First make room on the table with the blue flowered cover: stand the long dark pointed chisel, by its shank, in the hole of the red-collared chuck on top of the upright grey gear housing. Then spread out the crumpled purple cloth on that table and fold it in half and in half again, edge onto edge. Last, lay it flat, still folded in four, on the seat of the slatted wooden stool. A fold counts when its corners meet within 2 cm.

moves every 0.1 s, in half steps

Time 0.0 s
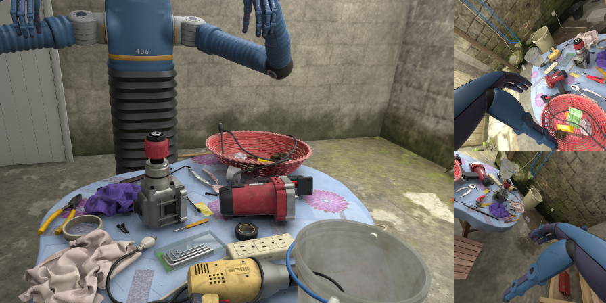C522 R352516526500600500529500404117t515473639i523611642m506611642r489611637e245533564 L520507510500600500471500596116t515527639i523389642m506389642r489389637e557542607

R501496503 L501498503
R501500503 L501502503
R501510503e506520496 L503512503e494522494
R502522501e508536490 L504524501e491540488
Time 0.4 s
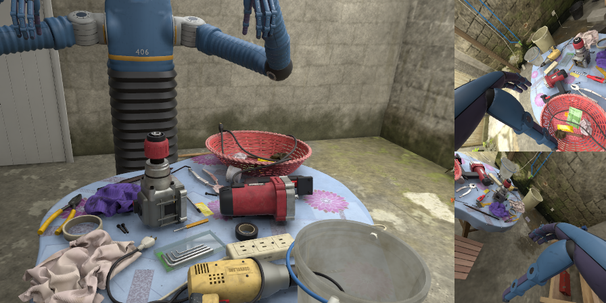C522 R352518526500600500529500404117t515473639i523611642m506611642r489611637e245535564 L520509511500600500471500596116t515527639i523389642m506389642r489388637e556543607

R504536501e509550486 L502538501e493554485
R502542501e509556486 L502544501e493558485
R501550503e505558491 L502552501500500500500e494564487
R501550503502500501500e503556492 L501550503e496564488
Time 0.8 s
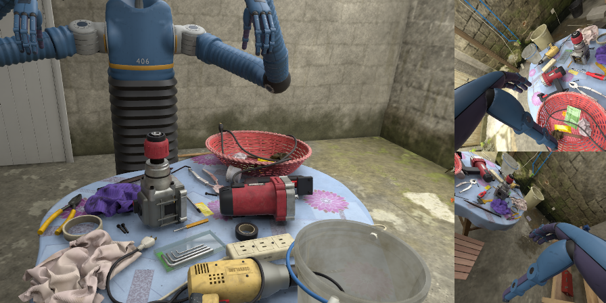C522 R352529525500600501529501404117t515473639i523611642m506611642r489611637e246546562 L520521510500600501471499596116t515527639i523389642m506389642r489388637e555556604

R501548503e503556491 L501548504502500501500e496562488
R501542503e506554489 L501544503e497556486
R501540503e506552489 L501542503e498554487
R501540503e507552488 L501540503e498554487
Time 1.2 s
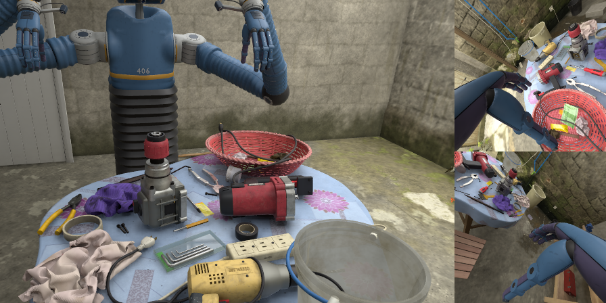C522 R352539525500600501528501404117t515473639i523611642m506611642r489611637e246557561 L520531510500600501471499596116t515527639i523389642m506389642r489388637e555568602

R501540503e507554488 L501540503e502552490
R501536503e507550486 L501538503e505546491
R501538503e507552488 L501540503e510544495
R501536503e507552486 L501538503e510542495
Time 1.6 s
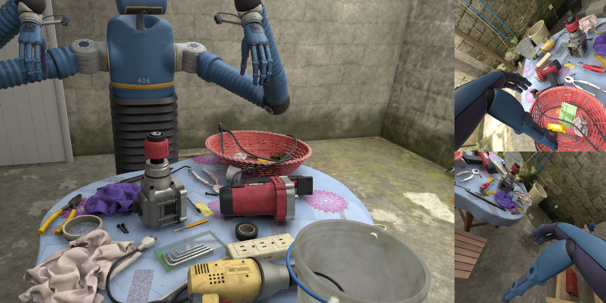C522 R352547525500600501529501404117t515473639i523611642m506611642r489611637e247567558 L520540510500600501471499596116t515527639i523389642m506389642r489388637e557578600

R503538503e507550488 L501538503e512540496
R503536503e507550486 L501534503e512538496
R501534504e507550486 L502536505e512540496
R501534504e505550485 L502534505e514538497
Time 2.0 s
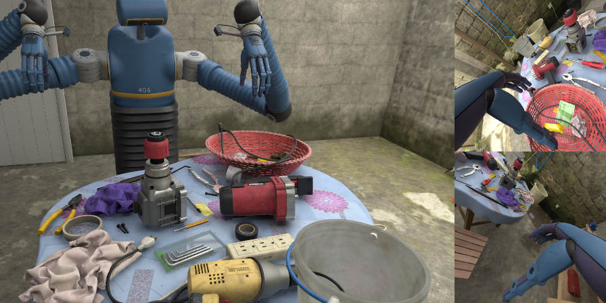C522 R352557525500600501529501404117t515473639i523611642m506611642r489611637e248577556 L520549510500600501471499596116t515527639i523389642m506389642r489388637e559586599

R501536504e505550485 L501534504e514538497
R501530504e508548484 L501528504e513534494
R501520504498500499500e512542479 L501518504498500499500e510530491
Re511530481 L501504504e508520490
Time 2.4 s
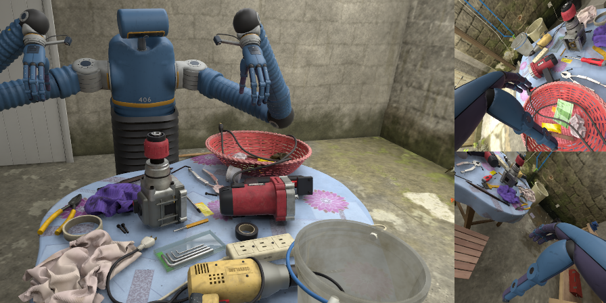C522 R352563525500600501528501404117t515473639i523611642m506611642r489611637e249587552 L520555510500600501471499596116t515527639i523389642m506389642r489388637e562593598

R501498504 L500494506497500501500
R501492504
hold
hold
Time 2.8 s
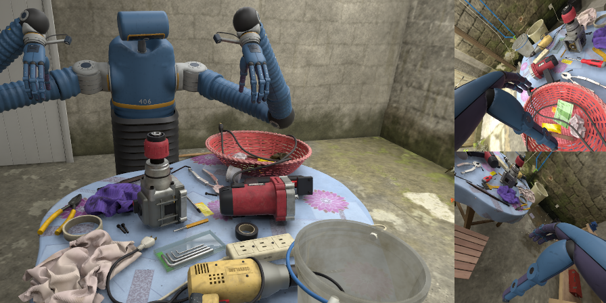C522 R352562526500600500528500404117t515473639i523611642m506611642r489611637e250587551 L520554511500600500471500596116t515527639i523389642m506389642r489388637e563593598

hold
hold
Rr500496501
Rr499472498
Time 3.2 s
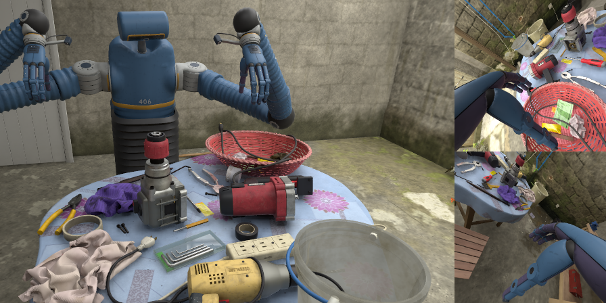C522 R352563526500600501529500404117t515473639i523611642m506611642r489611638e250588551 L520554511500600500471500596116t515527639i523389642m506389642r489388637e563593598

Ri501500500r500431474
Rr502431445
Rr503460441
Rr502491464
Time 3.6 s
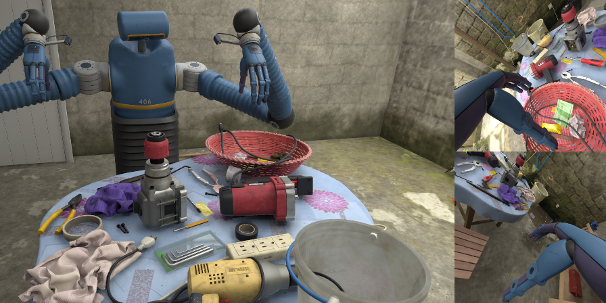C522 R352563526500600501529500404117t515473639i524611642m506611642r491531578e250588551 L520554511500600500471500596116t515527639i523389642m506389642r489388637e563593598

hold
Rr500500496
hold
Lr500504501
Lr499528498
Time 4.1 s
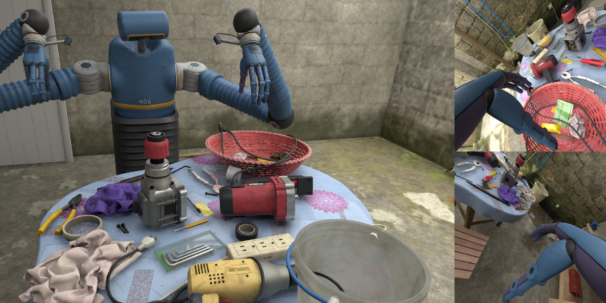C522 R352563526500600501529500404117t515473639i524611642m506611642r491531570e250588551 L520554511500600500471500596116t515527639i523389642m506389642r489393638e563593598

Lr500569474
Li501500500r502569445
Lr503540441
Lr502509464
